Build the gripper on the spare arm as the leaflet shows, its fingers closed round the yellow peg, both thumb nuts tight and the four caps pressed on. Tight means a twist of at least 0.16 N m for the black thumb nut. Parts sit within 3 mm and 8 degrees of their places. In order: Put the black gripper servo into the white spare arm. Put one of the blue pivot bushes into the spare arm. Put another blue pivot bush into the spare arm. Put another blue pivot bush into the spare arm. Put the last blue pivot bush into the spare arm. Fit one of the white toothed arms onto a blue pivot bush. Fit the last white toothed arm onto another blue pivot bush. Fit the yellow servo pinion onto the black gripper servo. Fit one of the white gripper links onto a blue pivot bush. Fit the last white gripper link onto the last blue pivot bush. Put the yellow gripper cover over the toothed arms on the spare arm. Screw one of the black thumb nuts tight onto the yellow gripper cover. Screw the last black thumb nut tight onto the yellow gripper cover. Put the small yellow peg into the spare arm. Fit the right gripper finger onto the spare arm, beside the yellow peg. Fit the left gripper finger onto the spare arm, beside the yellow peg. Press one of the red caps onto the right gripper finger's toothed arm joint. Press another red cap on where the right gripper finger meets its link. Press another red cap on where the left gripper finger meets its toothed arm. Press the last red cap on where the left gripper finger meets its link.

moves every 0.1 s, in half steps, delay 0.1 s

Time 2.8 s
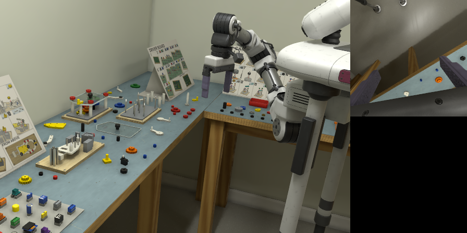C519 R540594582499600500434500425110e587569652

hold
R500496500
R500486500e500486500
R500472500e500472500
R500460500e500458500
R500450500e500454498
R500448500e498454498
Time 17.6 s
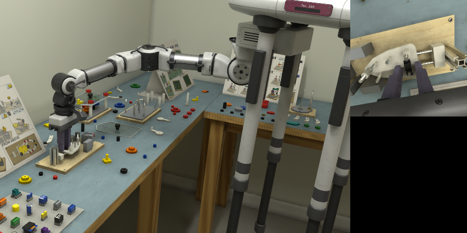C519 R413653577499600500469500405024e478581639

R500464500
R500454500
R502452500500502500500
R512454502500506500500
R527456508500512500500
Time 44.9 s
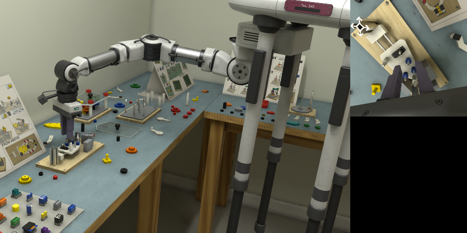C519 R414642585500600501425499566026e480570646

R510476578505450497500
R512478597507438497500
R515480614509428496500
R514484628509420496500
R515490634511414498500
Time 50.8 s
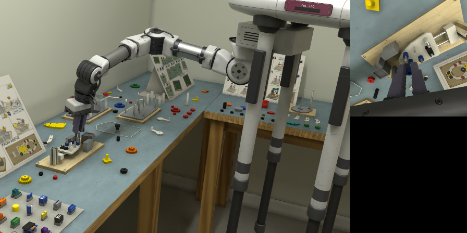C519 R423641582480597515439500421011e481567649

R500528482
R499516494
hold
hold
hold
hold
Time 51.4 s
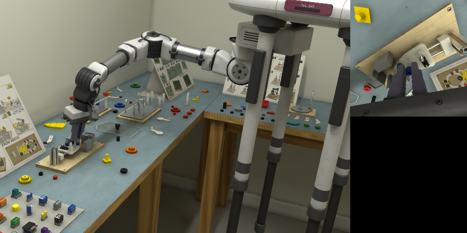C519 R423644580480597515438499422011e480569647

R500504500500502498500
R500508500
R500510500502500498500
R500510500
R500510500
R500512500
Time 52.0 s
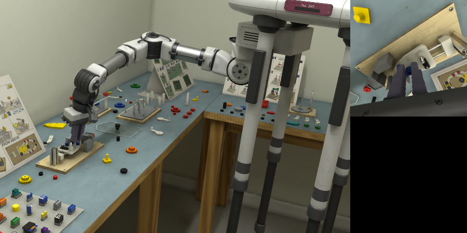C519 R423646580481597516438501422011e480570646

R500512500
R500514500
R500512500
R500512500
R500512500
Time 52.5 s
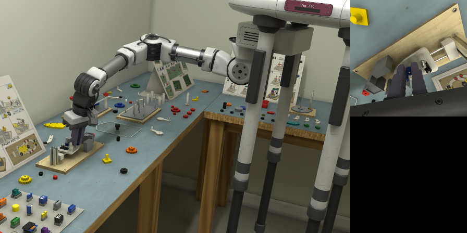C519 R423649580481597516438501422011e480572645

R500512500
R500512500
R500512500
R500510500
hold
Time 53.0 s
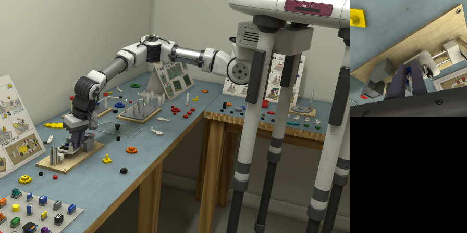C519 R423652580481597516438501422011e479573645

hold
R500500500500500500510
R500500500500500500507
hold
hold
R498496498
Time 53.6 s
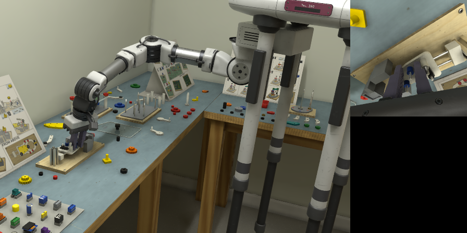C519 R423652580481597516438500422018e479573645

R500480500
R500460500
R500450500
R503450505500504500500
R516460522498514498500
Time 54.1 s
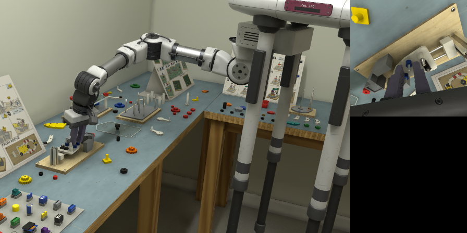C519 R423645580481597516438500422018e480569646

R528468541498528498500e514488540
R544478560496542497500e521486556
R556482575496554497500e530482570
R568484594496566497500e542478584
R580486605495574497500e553484597
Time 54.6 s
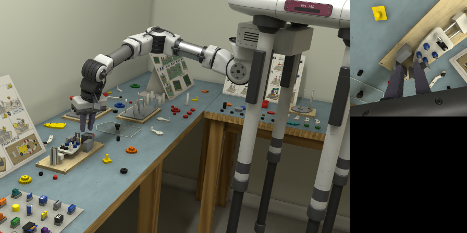C519 R433638593488598518416500446018e486564661

R587488612493580496500
R588490615493584496500
R588492617495586497500
R586494614494586499500
R586496614494584501500
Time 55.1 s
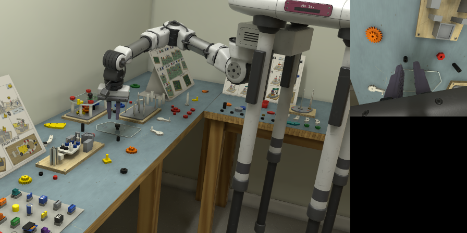C519 R454635622502599516401500514018e506560687

R586500614494584501500
R586502614493584503500
R584504614493584503500
R584508614495584505500
R582510613497584505500
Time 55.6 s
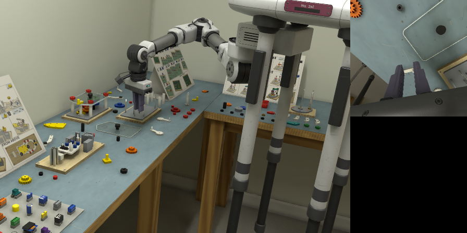C519 R475636651507600505436500577018e541558707

R580516613497582505500
R579520611497582505500e648508515
R579528609499580506500e640512503
R574536605501576504500e626516496
R563546589501564504500e598518490
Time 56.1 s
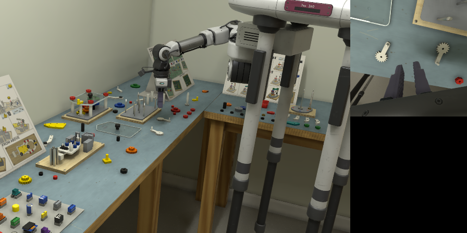C519 R495641679502600499502500600018e578559710

R549552570502548502500
R530552543502530502500
R514542521502516500500
R505526507
hold
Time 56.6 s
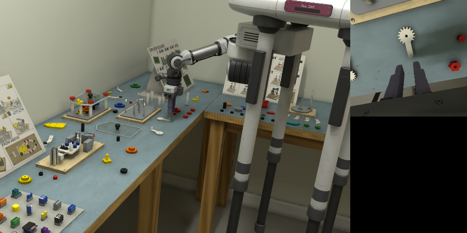C519 R504653692500600500533500594018e587564710

hold
hold
hold
R495512505500500500506
R490526508
R486536509
